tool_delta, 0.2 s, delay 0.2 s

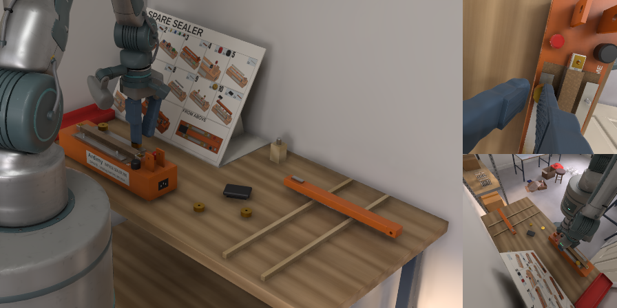R -183 800 1573, 0 100 0, -73 0 -69, 14. Base. Camera 895, 2 47 88, 100 -4 0

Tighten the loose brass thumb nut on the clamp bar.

R502503510500500595500 B500500500
